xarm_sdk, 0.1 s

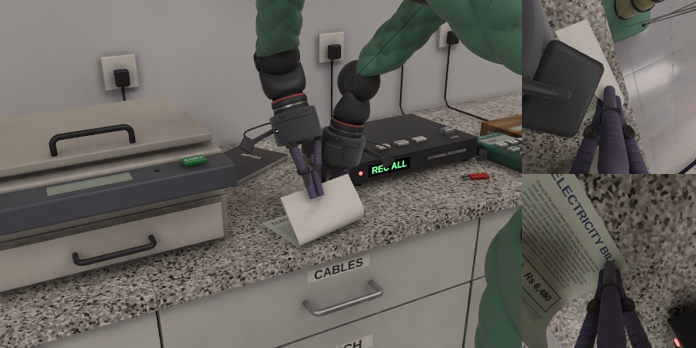R 578 118 13, 8 23 -97, 98 17 12, 2. L 507 185 79, -40 -8 -91, -90 -17 40, 5. Camera -223 590 454, 85 -36 -38, -40 -91 -4
right.set_servo_cartesian([578.4, 118.4, 13.2, 172.8, -12.2, 101.3])
right.set_gripper_position(16)
left.set_servo_cartesian([507.1, 184.5, 78.8, 156.1, -0.1, -79.3])
left.set_gripper_position(40)

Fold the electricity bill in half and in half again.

right.set_servo_cartesian([570.7, 117.8, 9.4, 173.3, -12.2, 101.3])
right.set_gripper_position(0)
left.set_servo_cartesian([522.5, 186.3, 68.0, 146.4, -0.4, -79.3])
left.set_gripper_position(107)
